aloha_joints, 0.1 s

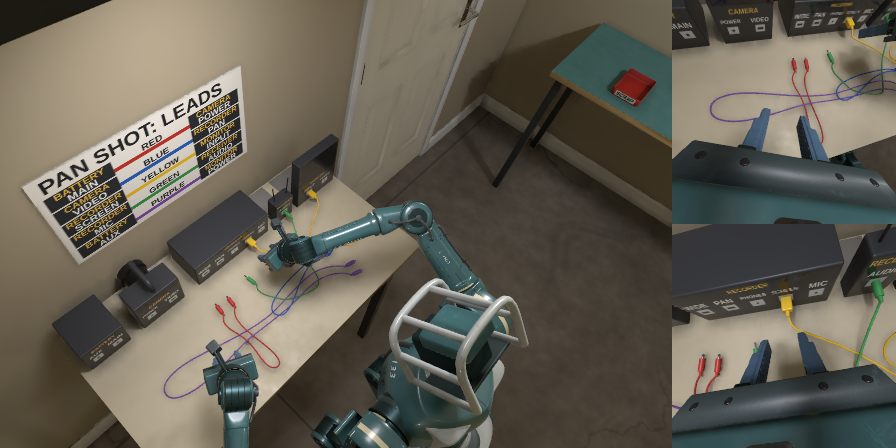R joints 119 7 -117 80 -94 59 73, 609 5 92, 61 4 -79, 6 -100 0, 38. L joints 108 83 -79 122 -83 76 17, 433 302 161, 56 -27 -79, -44 -90 0, 38. Torso joints 256. Base. Camera 89 465 1316, 30 -46 -83, -74 -67 10
[1.890, 1.441, -1.387, 2.133, -1.448, 1.327, 0.294, 0.35, 2.072, 0.128, -2.044, 1.394, -1.642, 1.024, 1.268, 0.35, 0.256, 0.000, 0.000, 0.000]

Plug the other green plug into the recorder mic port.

[1.889, 1.441, -1.387, 2.134, -1.448, 1.326, 0.294, 0.35, 2.017, 0.003, -2.031, 1.295, -1.654, 1.025, 1.291, 0.35, 0.256, 0.000, 0.000, 0.000]
